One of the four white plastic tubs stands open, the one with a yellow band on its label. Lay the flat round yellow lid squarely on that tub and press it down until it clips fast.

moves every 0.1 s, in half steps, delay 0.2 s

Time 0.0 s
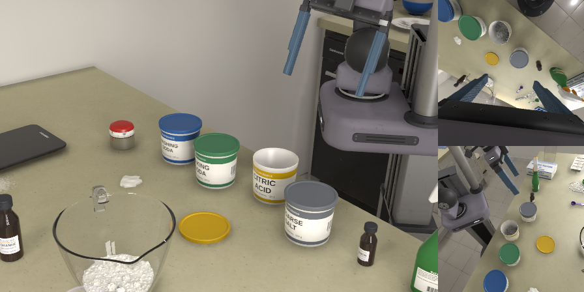C526 R547600513472591469589512456128e592536607

hold
R496502498499506499500
R490508498497516494500
R483516497493530490500
R476522495491544487500
R470530495491552484500
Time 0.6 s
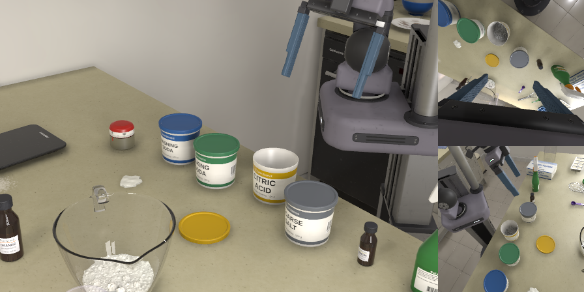C526 R545601513472591470583507445128e592536605

R465534494491556484500
R462538494489558485500
R462540497491558487500
R462544497491558487500
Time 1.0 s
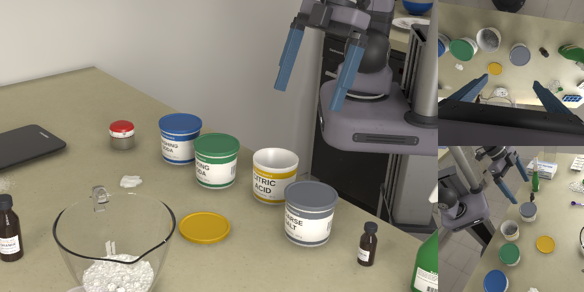C526 R537610511472593475548491413128e589535599

R462544494491558487500
R463542496491558487500
R463540496491560487500
R465540494489558488500
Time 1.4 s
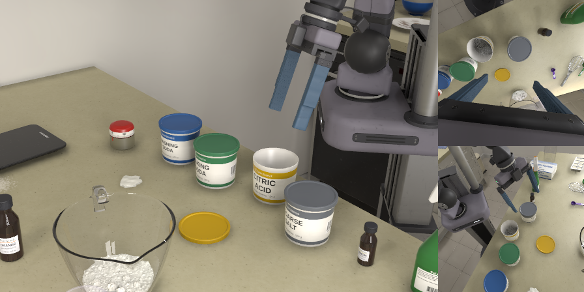C526 R530618511472594480510483402128e585536590

R465540494489558488500
R466536496489558488500
R468534495489558488500
R469534493488558490500
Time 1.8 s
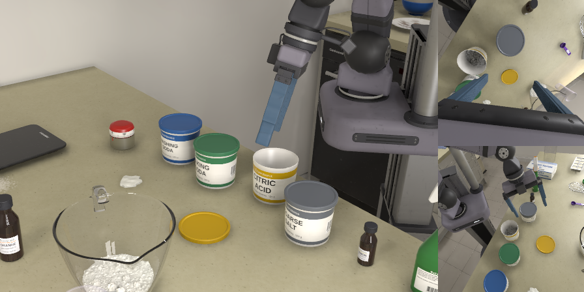C526 R522627510474595485465476409128e579537582

R468534492488560490500
R469532493488558490500
R469532493488558490500
R469530493486558491500
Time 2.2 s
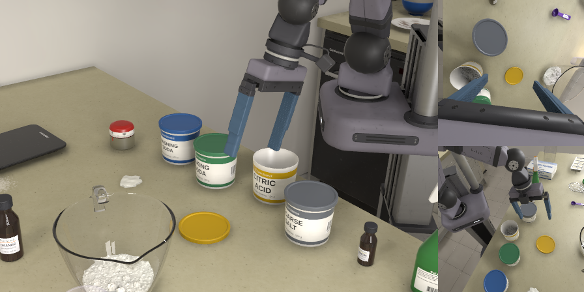C526 R515634508476596487428473436128e574540576

R468530492486558491500
R469530493486558488500
R469530493486558488500
R469530493485558490500
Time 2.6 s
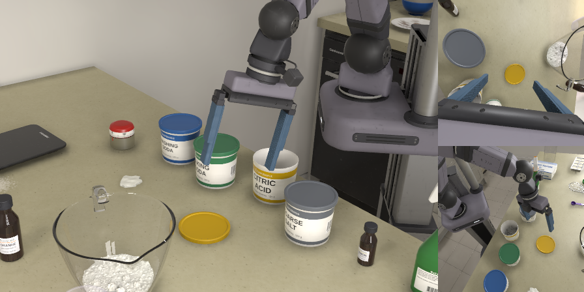C526 R507642507479597487404477483128e568544571

R469530493485558490500
R469532493485558490500
R468536495486558488500
R469540493486558488500
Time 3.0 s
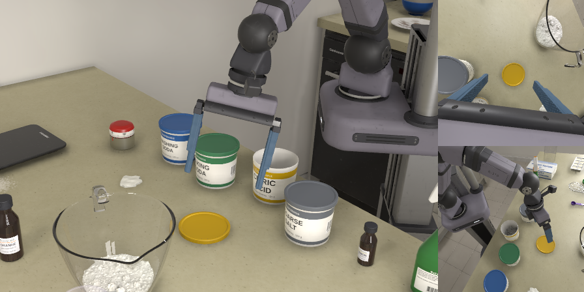C526 R501648506481597486404484523128e561548567

R469544496485558490500
R473546498488550492500
R480546499490536493500
R489538500493522495500
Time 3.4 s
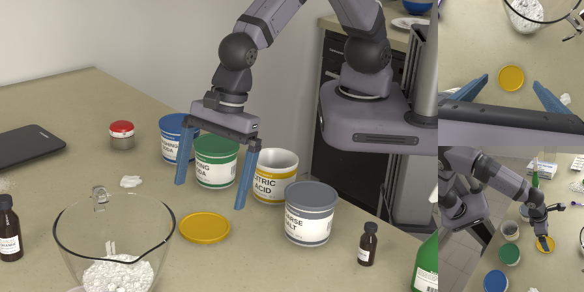C526 R494658505482597483421496562128e555553564

R494528500496512498500
R499518501
R500510503
R501506501500500500500
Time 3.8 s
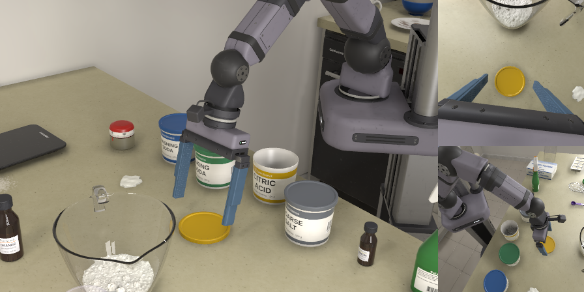C526 R493664505483597482429500570128e552555562

R500502500
hold
hold
hold
R500516497
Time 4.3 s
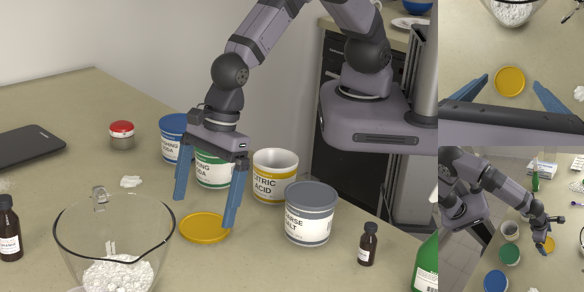C526 R493665505483597482429500570128e552556562

R502530496
R503538497
R501534499
R500526500
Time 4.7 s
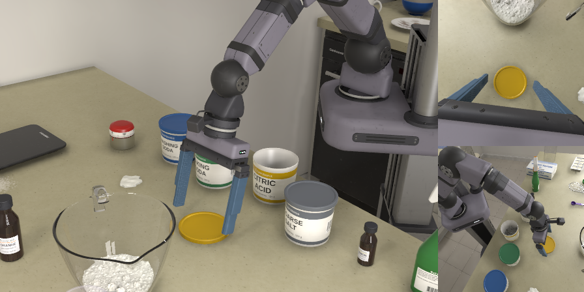C526 R493670504483597482429500570128e550558560

R500516500
hold
hold
R500500500
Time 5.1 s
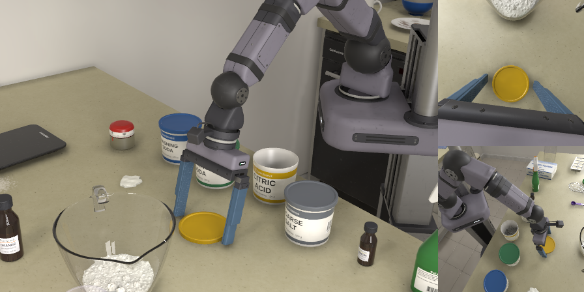C526 R493674504483597482429500570128e549560559

hold
R500500500500500500460
R500500500500500500460
R500500500500500500460
R500500500500500500490
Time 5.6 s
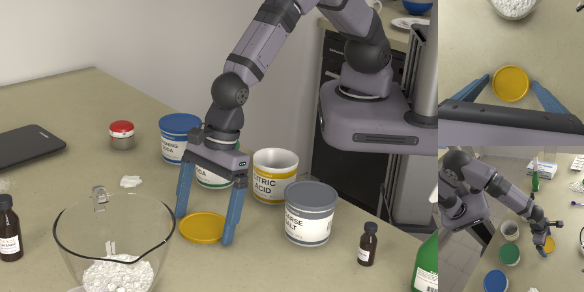C526 R493674504482597482429500570105e549560559

R500496500500500500490
R501478501500500500490
R504454504
R516430515
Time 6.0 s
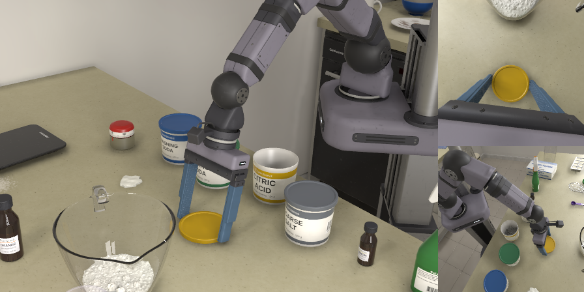C526 R493671505482597482429500570105e550558560

R527414527
R542416540
R557428553
R568446562
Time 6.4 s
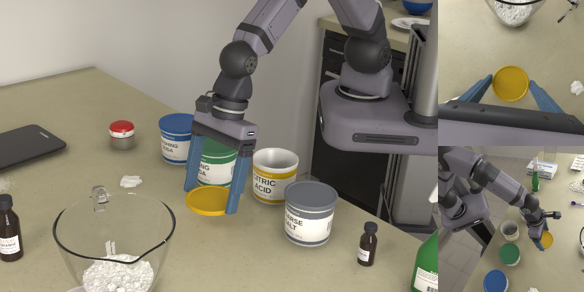C526 R499656510482597481429500570105e559548569

R575462567
R579476571
R577488571
R568498562
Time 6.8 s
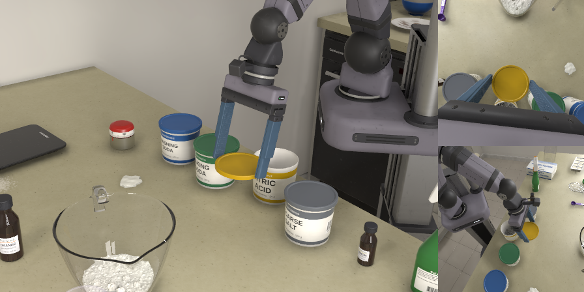C526 R515646524482596481429500570105e574538583

R556504549
R537506534
R522504521
R512502510
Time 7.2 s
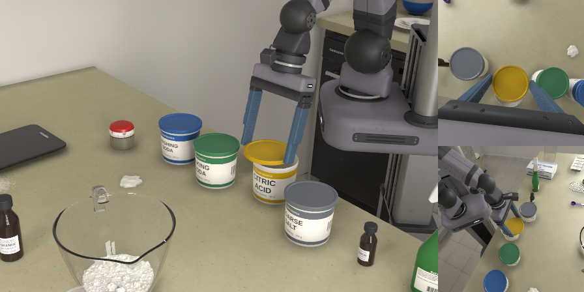C526 R527646535482597481429500570105e585536593

R507502505
R503502503
hold
hold
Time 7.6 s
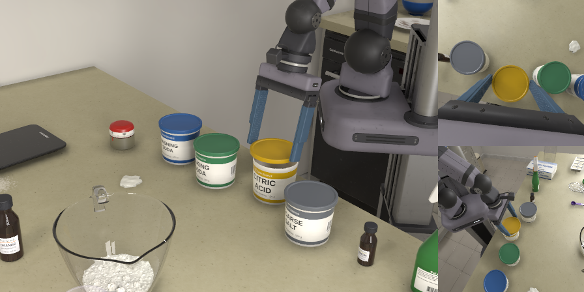C526 R529647536483597482429500570105e586535595

R500508506506500495500
R502518511510500490500
R502522511510500490500
R505516509507500493500
R507510507504500496500
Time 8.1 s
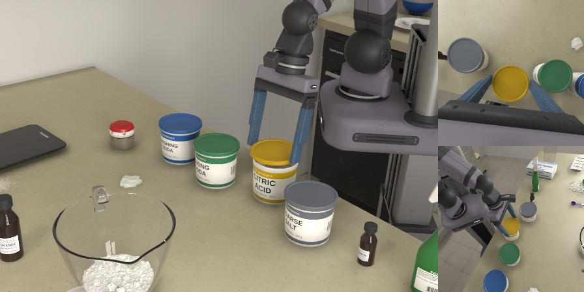C526 R529649538487598486429500570105e582536591

R505506506
R504502504
R504500504
R504504504496500504500
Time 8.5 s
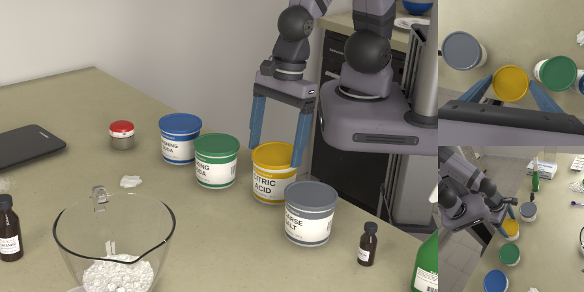C526 R530651539490599489429500570105e582536590

R503506503493500507500
R503506503491500508500
R503508503490500510500
R501512501
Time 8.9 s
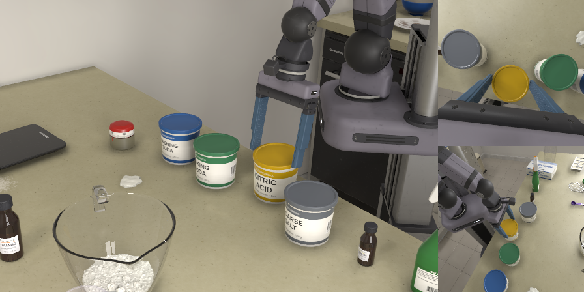C526 R531652540486598485429500570105e584536593

R501516501
R501520501
R503522503
R503524503
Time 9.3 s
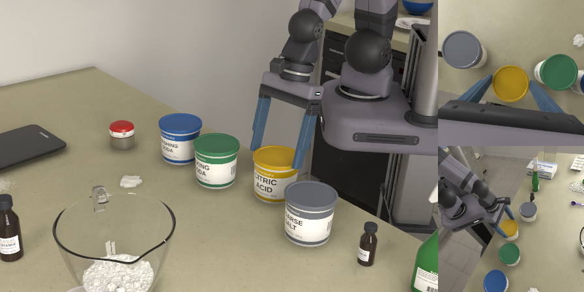C526 R531653540482597481429500570105e585535594

R503522503
R503514503
R503506503
hold
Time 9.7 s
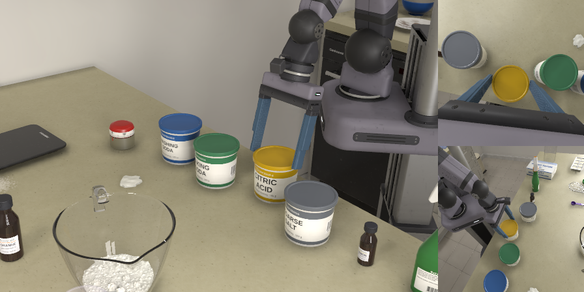C526 R531653540482596481429500570105e586535594

R503504503
hold
hold
R500500500500500500500
hold
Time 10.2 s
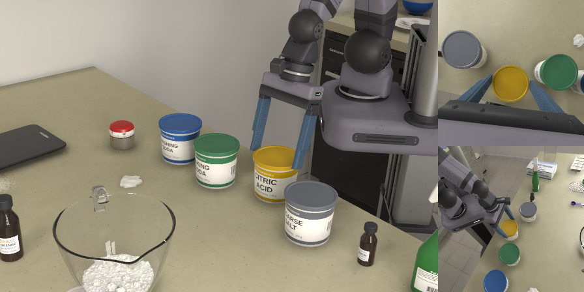C526 R531653540482597481429500570105e586536595

hold
hold
R500500500500500500523
hold
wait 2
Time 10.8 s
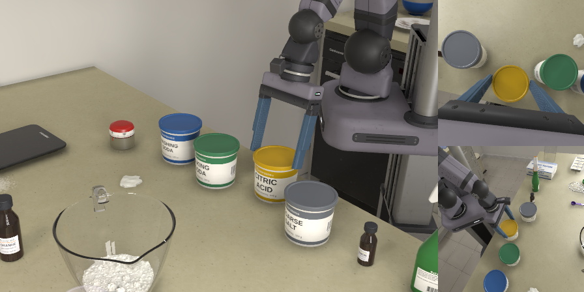C526 R531653540482597481429500570125e586535595

hold
R500488500501500499500
R501474501
R500450500501500499500
R501430501
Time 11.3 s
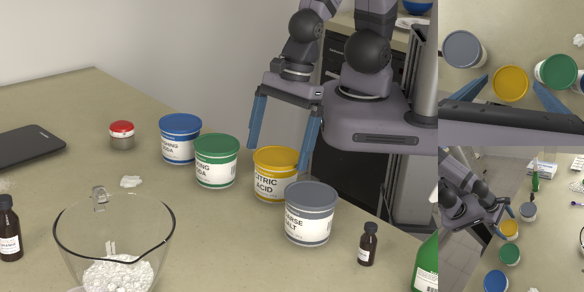C526 R531651540482597482429500570128e587535596

R500420500503500497500
R500420500
R501438499503500497500
R501456499503500497500
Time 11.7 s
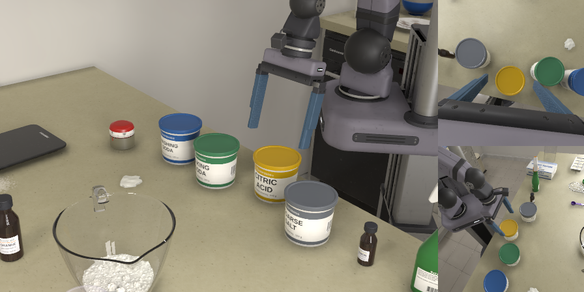C526 R532636540484597483429500570128e593536602

R500476500
hold
hold
hold
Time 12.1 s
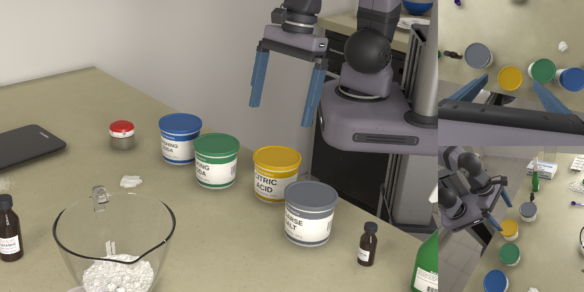C526 R532627540485598484429500570128e594536603

hold
hold
hold
hold
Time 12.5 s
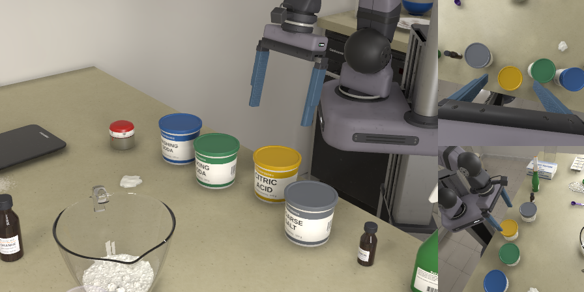C526 R532627540485598484429500570128e594536603

hold
hold
hold
hold
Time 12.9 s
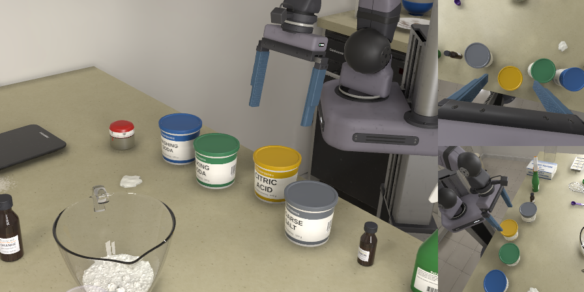C526 R532627540485598484429500570128e594536603

done
